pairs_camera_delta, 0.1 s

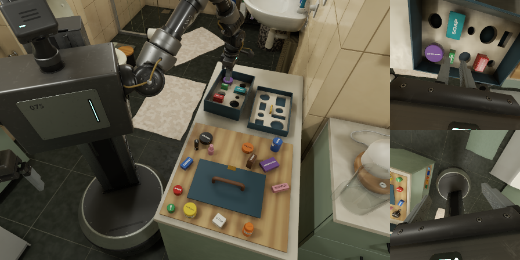R -426 143 579, 0 64 77, -96 21 -18, 110. L 163 -260 1203, 0 64 77, -39 71 -59, 21. Camera 868, 0 -64 -77

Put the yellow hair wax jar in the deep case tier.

R: position x=+0 y=+0 z=+0 rotation rx=+0.0 ry=+0.0 rz=+0.0 | L: position x=+23 y=+25 z=-20 rotation rx=+0.0 ry=+0.0 rz=+0.0 grip=+38
